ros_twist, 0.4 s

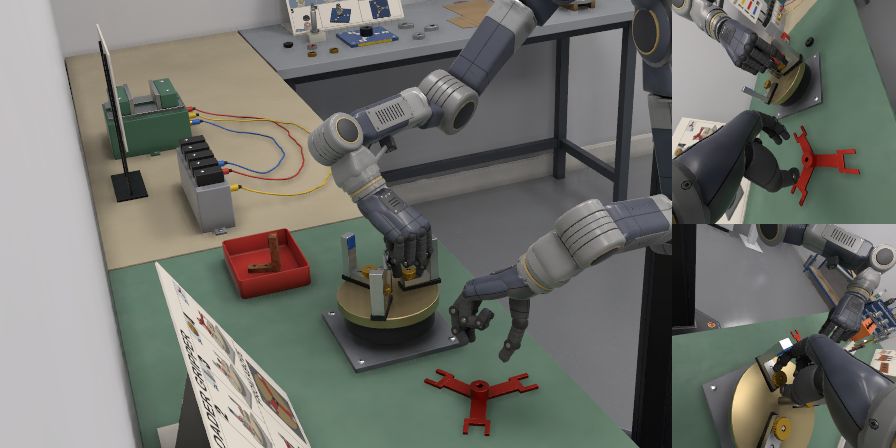R 458 109 958, -1 1 -100, -65 76 1, 2, tips 2 34 124, 26 58 126, 6 45 69, -10 41 62, -22 40 55. L 406 317 937, 26 9 -96, -58 81 -8, 46, tips 15 -16 124, 23 -77 125, 6 -77 125, -10 -41 66, -22 -39 59. Base. Camera 785 1346 1673, -15 -88 -44, -97 21 -8

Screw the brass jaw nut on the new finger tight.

right_twist: {linear: {x: 0.000, y: 0.000, z: 0.000}, angular: {x: 0.00, y: 0.00, z: 0.00}}
right_gripper: {position: 0.000}
right_thumb: {thumb_x: 0.015, thumb_y: 0.000, thumb_z: -0.004}
right_index: {index_x: -0.013, index_y: 0.003, index_z: -0.001}
right_middle: {middle_x: 0.000, middle_y: 0.000, middle_z: 0.000}
right_ring: {ring_x: 0.000, ring_y: 0.000, ring_z: 0.000}
right_little: {little_x: 0.000, little_y: 0.000, little_z: 0.000}
left_twist: {linear: {x: 0.000, y: 0.000, z: 0.000}, angular: {x: 0.00, y: 0.00, z: 0.00}}
left_gripper: {position: 0.046}
left_thumb: {thumb_x: 0.000, thumb_y: 0.000, thumb_z: 0.000}
left_index: {index_x: 0.000, index_y: 0.000, index_z: 0.000}
left_middle: {middle_x: 0.000, middle_y: 0.000, middle_z: 0.000}
left_ring: {ring_x: 0.000, ring_y: 0.000, ring_z: 0.000}
left_little: {little_x: 0.000, little_y: 0.000, little_z: 0.000}
cmd_vel: {linear: {x: 0.000, y: 0.000}, angular: {z: 0.000}}
